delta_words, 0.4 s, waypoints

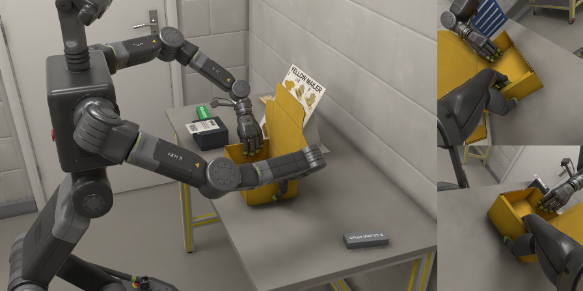R 158 980 1307, -3 100 3, -65 -4 76, 9, tips 23 49 118, 21 79 127, 2 68 126, -15 61 126, -31 96 107. L 70 961 1552, 1 100 -4, -28 4 96, 11, tips 17 -34 122, 24 -59 123, 4 -61 124, -12 -62 121, -27 -62 109. Base. Camera 1802, -1 51 86, 100 3 0

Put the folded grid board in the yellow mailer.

R right 0 tipaway 0 open 55t493459506i500513498m502520499r503526497l502508496 L right 0 tipaway 0 open 47t498525502i498475502m500477501r500478501l499476500 B500500500
